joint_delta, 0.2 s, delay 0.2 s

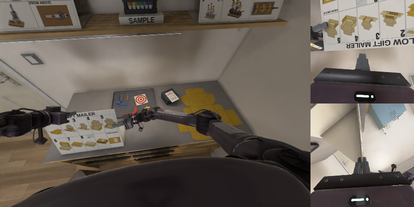R joints 44 12 -83 63 -21 33 62, 432 205 966, -9 98 -19, -87 1 49, 3. L joints 79 104 -92 125 -38 -6 89, 461 375 1116, 61 -19 -77, 30 95 0, 0. Torso joints 886. Base. Head -9 54. Camera 126 -9 1586, 57 -9 -81, -15 -99 0

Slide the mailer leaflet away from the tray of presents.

R503423497430507488493497 L500500500500500500501500 B500500500
